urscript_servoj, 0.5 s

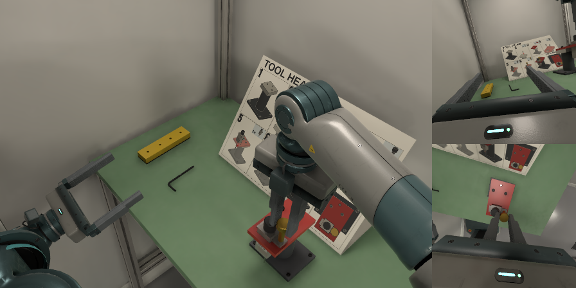R joints 93 61 -82 128 -82 97 -107, 466 -309 198, 0 0 -100, -11 -99 0, 25. L joints -35 2 -17 132 -37 6 24, 421 87 98, 93 -28 23, -27 -96 -10, 128. Torso joints 718. Base. Camera 58 -461 788, 58 44 -69, 60 -80 0
servoj([1.6246, 1.0719, -1.4352, 2.2255, -1.4373, 1.7014, -1.8630]) # right
rq_move(206) # right
servoj([-0.6030, 0.0355, -0.2913, 2.3077, -0.6406, 0.1043, 0.4164]) # left
rq_move(0) # left
set_torso([0.718])
set_base([0.000, 0.000, 0.0000])

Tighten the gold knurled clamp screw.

servoj([1.6653, 1.0647, -1.4878, 2.2214, -1.4297, 1.6858, -0.5667]) # right
rq_move(255) # right
servoj([-0.6011, 0.0389, -0.2951, 2.3145, -0.6461, 0.0950, 0.4219]) # left
set_torso([0.716])
set_base([0.000, 0.000, -0.0003])
